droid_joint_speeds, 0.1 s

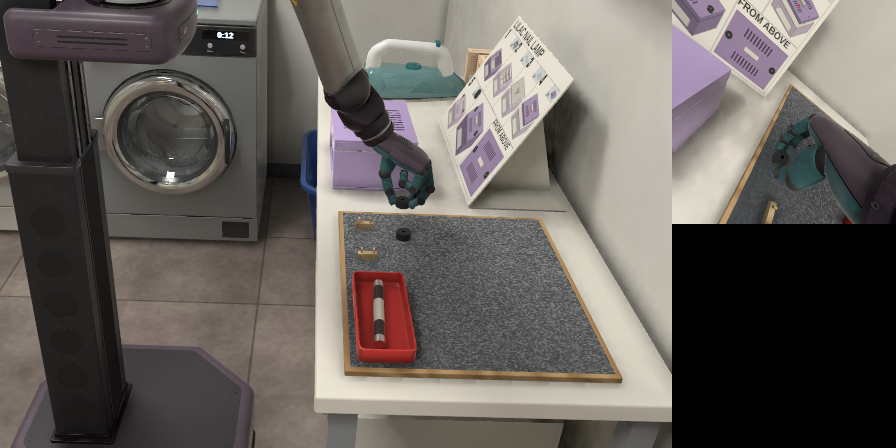R joints 41 74 30 105 13 -27 -53, 537 -81 56, 0 0 -100, 100 0 0, 18, tips 15 30 124, 24 62 125, 6 63 125, -10 41 57, -21 40 52. Torso joints 877. Base. Camera 369 -1260 685, 4 86 -50, 100 -1 5

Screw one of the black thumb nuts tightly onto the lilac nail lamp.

[-0.01, -0.11, 0.00, 0.06, 0.04, 0.03, 0.02, 0.97, 0.000, 0.000, 0.000, 0.000, 0.000, 0.000, 0.000, 0.000, 0.000, 0.000, 0.000, 0.000, 0.000, 0.000, 0.000, 0.000, 0.000, 0.000, 0.00]
